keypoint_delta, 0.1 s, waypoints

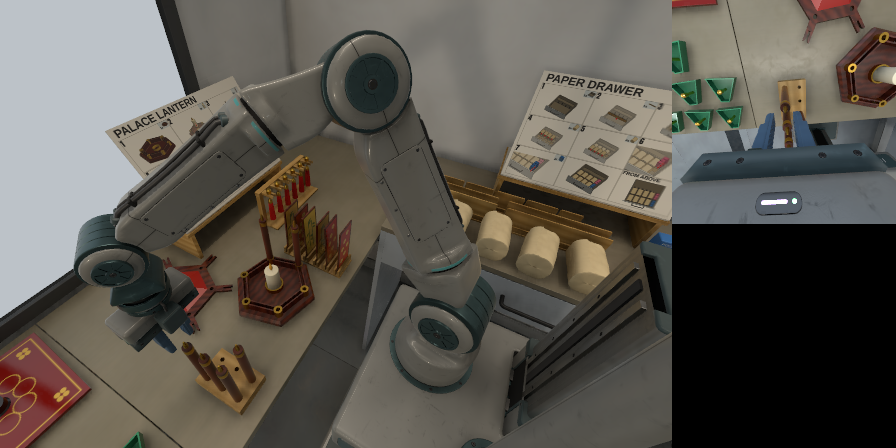R -264 511 247, 0 100 0, 49 0 87, 26. Base. Camera 1525, 1 70 72, 100 -1 0

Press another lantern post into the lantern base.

R500500501502499499501499499 B500500500
